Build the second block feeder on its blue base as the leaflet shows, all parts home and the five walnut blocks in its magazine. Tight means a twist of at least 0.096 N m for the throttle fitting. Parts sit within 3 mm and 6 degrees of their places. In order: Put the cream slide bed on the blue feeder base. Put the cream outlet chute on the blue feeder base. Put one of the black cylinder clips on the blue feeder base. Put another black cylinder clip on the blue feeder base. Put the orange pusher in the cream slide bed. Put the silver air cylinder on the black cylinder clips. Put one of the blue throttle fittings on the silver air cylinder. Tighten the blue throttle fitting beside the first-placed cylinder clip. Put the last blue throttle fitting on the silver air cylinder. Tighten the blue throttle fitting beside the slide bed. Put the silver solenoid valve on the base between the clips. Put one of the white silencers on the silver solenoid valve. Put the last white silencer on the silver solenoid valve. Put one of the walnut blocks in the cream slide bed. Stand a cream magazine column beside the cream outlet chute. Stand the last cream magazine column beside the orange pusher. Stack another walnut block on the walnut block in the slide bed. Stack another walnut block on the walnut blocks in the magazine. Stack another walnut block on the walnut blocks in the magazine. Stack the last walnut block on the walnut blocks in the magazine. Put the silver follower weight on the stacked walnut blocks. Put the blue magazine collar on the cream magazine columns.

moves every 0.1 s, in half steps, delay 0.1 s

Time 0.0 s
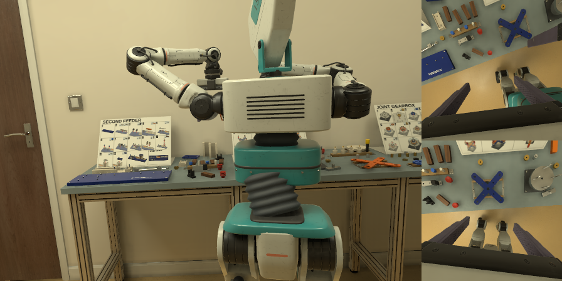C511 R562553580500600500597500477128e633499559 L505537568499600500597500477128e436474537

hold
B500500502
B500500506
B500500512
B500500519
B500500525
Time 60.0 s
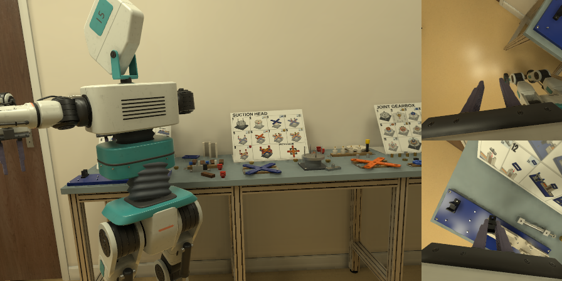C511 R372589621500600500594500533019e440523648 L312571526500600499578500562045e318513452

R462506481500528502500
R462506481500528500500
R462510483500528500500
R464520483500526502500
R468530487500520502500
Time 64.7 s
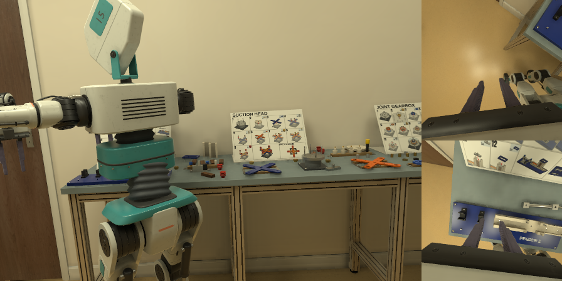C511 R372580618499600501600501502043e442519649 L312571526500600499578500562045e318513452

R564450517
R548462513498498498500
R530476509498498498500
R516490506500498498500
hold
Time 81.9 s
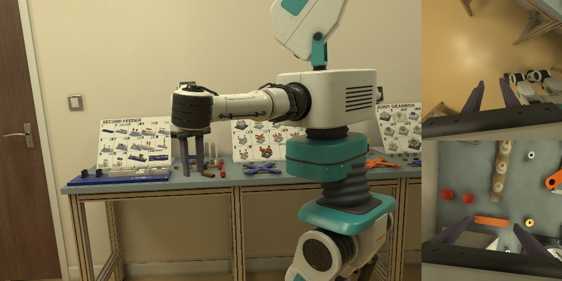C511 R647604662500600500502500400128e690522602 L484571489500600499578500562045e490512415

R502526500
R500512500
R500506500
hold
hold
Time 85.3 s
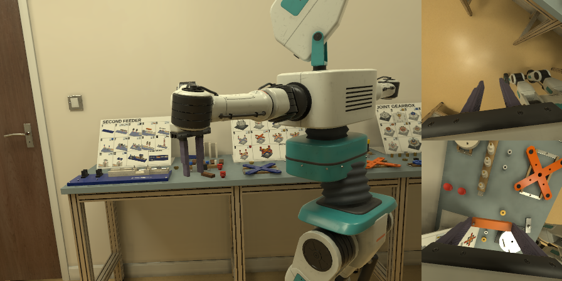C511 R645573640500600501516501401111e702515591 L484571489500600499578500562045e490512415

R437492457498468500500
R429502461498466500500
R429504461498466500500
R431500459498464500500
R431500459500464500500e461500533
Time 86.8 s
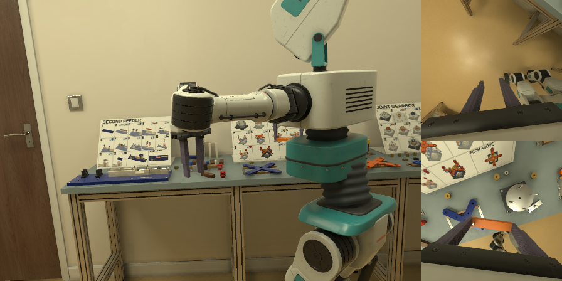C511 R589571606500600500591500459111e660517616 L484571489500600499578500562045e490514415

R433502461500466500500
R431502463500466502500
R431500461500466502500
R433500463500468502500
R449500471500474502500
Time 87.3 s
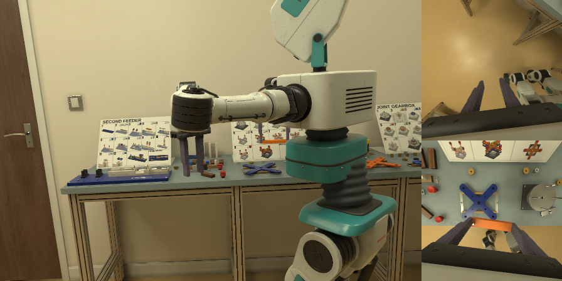C511 R570571596500600500600500491111e638517617 L484571489500600499578501562045e490514415

R468500483500484502500
R484500492500492502500
hold
hold
hold
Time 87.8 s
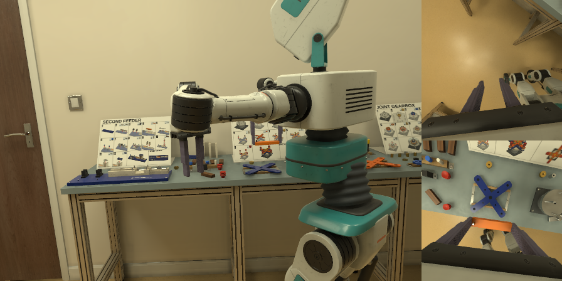C511 R564571592499600500600501502111e634518617 L484571489500600499578500562045e490514415

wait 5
B500500502
B500500509
B500500519
B500500530
R498500498 L500500498 B500500540
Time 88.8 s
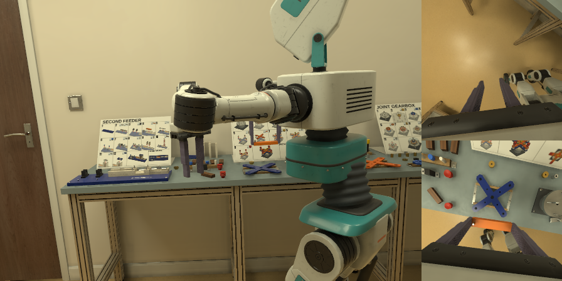C511 R560571591499600500600501506111e627518618 L484571484500600499575500566045e494514409

B500500548
L500500498 B500500556
B500500563
B500500569
B500500574
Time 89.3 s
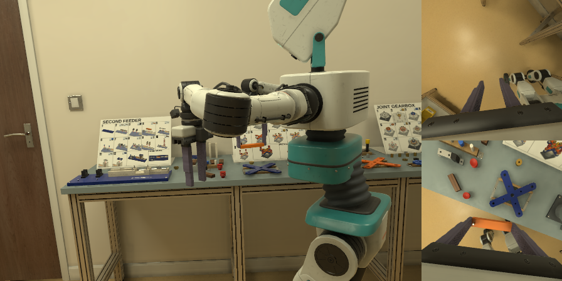C511 R540571579500600500596500526111e598518620 L489571459500600499560500580045e516513386

B500500577
R498498498 B500500577
B500500577
R500500500 B500500576
B500500573
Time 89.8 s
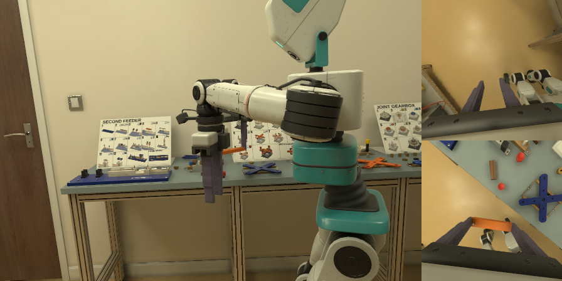C511 R517571556500600500584500554111e560517612 L504571427500600500534500594045e551513365

B500500569
B500500563
B500500556
B500500548
B500500539
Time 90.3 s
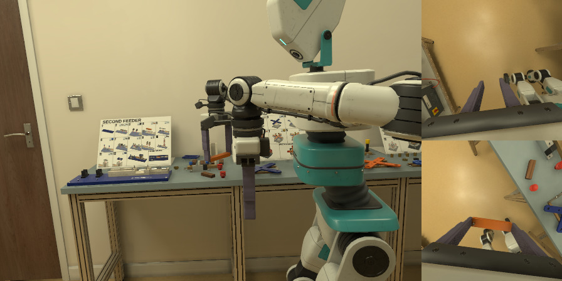C511 R505571533500600500569500573111e534518599 L523571404500600500510500599045e582513356

R500500502 B500500529
B500500519
R500500502 B500500508
R502500502 L498500502 B504500501
B511500499
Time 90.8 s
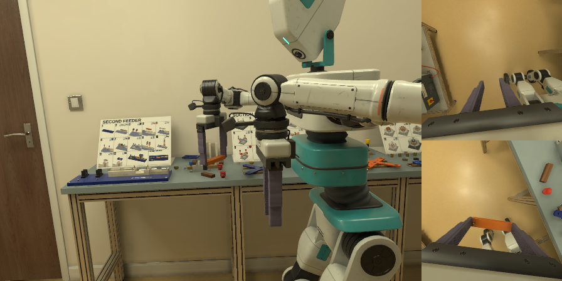C511 R502571526499600500563500578111e527518595 L530571398500600500502500600045e590513355

B521500500
R496502500500500498500 B530500501
B539500500
B546500500
B552500500
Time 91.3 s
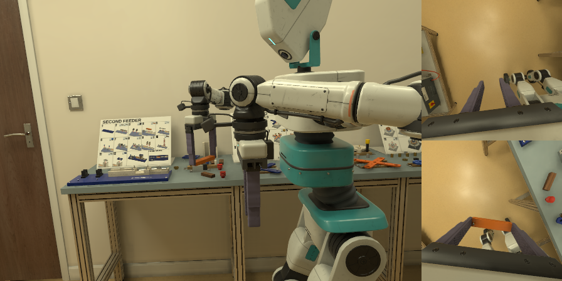C511 R486571526500600500563500578111e509518596 L514571399500600500502500600045e572513356

B558500500
B562500500
B565500500
B567500500
B567500500
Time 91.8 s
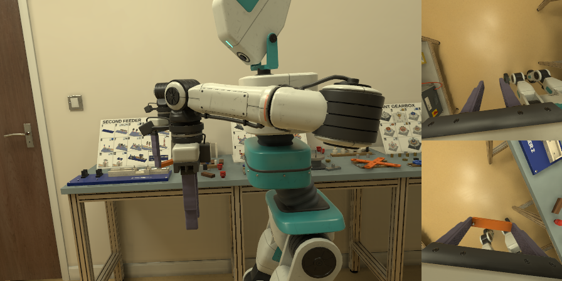C511 R452571527500600500563500578111e475518597 L480571400500600500502500600045e537513357

B566500500
B564500500
B561500500
B557500500
B551500500
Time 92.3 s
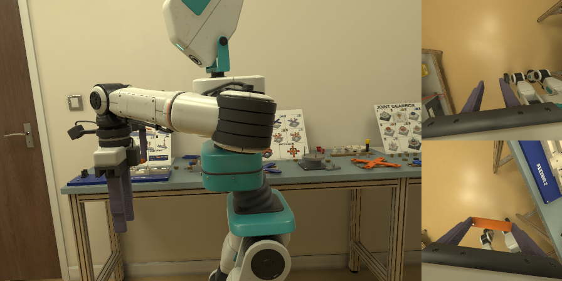C511 R417571529500600500563500578111e440518598 L444571401501600500502500600045e502514358

R502498500 B543500500
B535500500
B527500499
B519500499
B509500500
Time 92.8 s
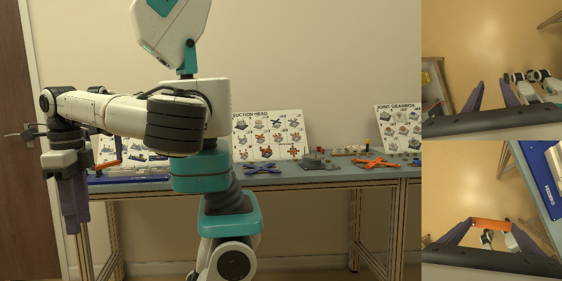C511 R396571529500600500563500578111e422518598 L424571402501600500502500600045e484514358

B503500498
B502500490
B505500480
B508500469
L498500502 B510500460
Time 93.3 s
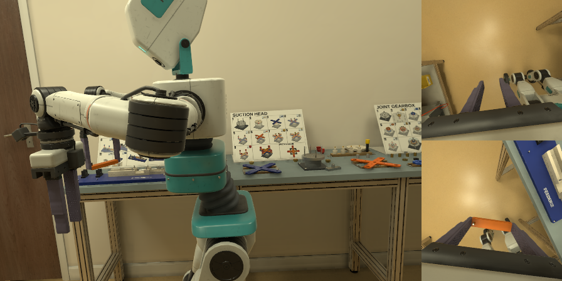C511 R395571534500600500566500575111e425518603 L417571405500600500507500600045e473513360

R500500502 B512499451
B514499444
L498500502 B516499437
B517499432
B518499427
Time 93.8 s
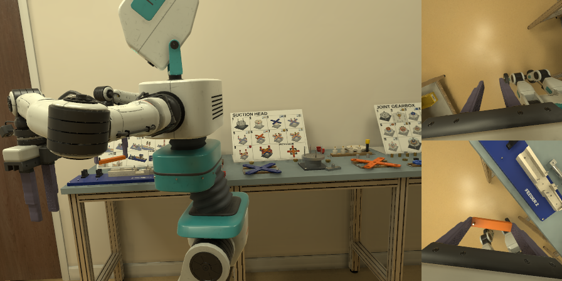C511 R398571556500600500581500559111e443518617 L392571425500600500527500596045e435514370

R502500502 B518499424
B519499422
B519498422
B519498423
B518499425
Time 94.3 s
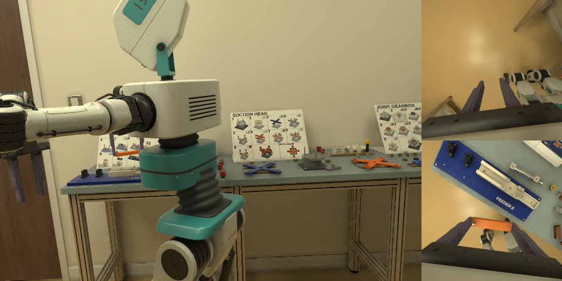C511 R410571584500600500594500533111e471518630 L366571461500600499554500584045e390514395

L500500500 B517499429
B516499434
B514499439
R500500500 B513499446
B511499455
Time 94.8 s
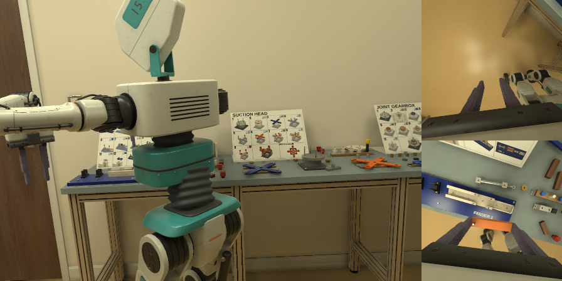C511 R427571605500600500600500508111e497518633 L352571497500600499574500567045e360514426

L500500498 B509500464
B506500473
R498498498 B504500482
L500500498
L500500498 B509500499
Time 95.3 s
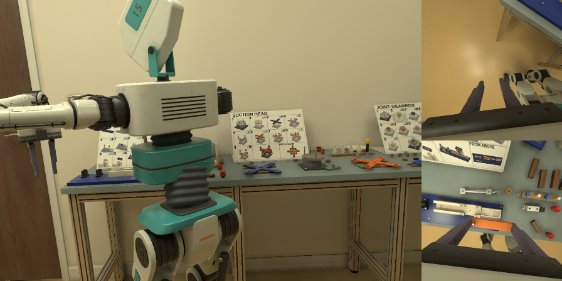C511 R435571612500600500600500497111e506518633 L350571513500600499581501558045e352514439

B523500501
B538500500
B547500500
R498502502 B549500500
B544500500
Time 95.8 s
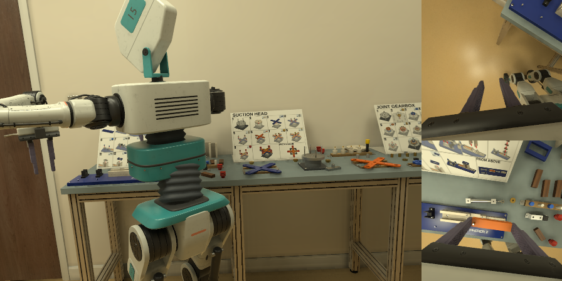C511 R425571626500600500600500497111e494518649 L340571527500600499581500559045e340513455

B532500500
B516500500
hold
hold
hold
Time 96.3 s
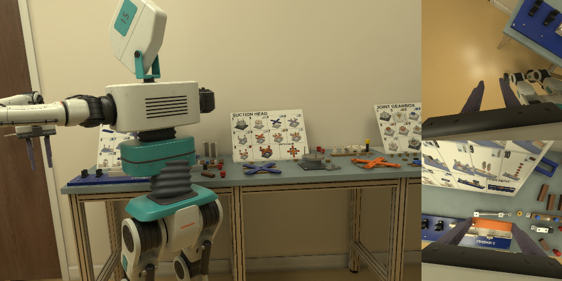C511 R418571636500600500600500497111e489518657 L333571536500600499581500559045e335514462

hold
hold
hold
hold
hold
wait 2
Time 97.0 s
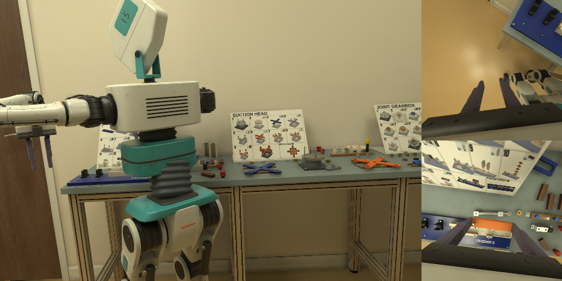C511 R418571636500600500600500497111e489518657 L333571536500600499581500559045e335513462

hold
R498502498
R484508488
R468516477
R449526465
R437534457
R433536453500498502500
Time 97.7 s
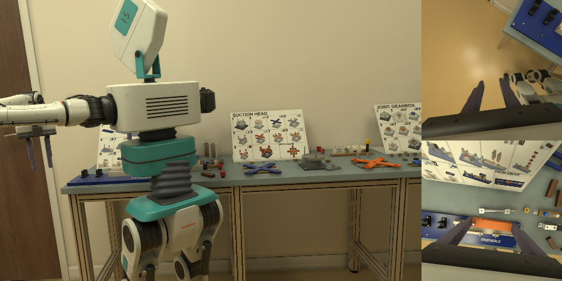C511 R407577628500600500600500497111e477520655 L333571536500600499581501559045e335514462

R433536451
R433536451
R433536453
R439544459500498502500
R449552467
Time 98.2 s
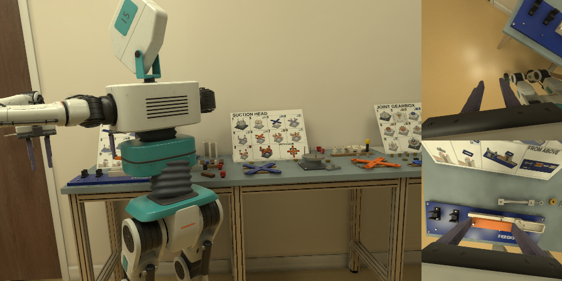C511 R389588616500600500600500498111e457525647 L333571536500600499581501559045e335514462

R472548481
R492538494
R500522500
R502510500
hold
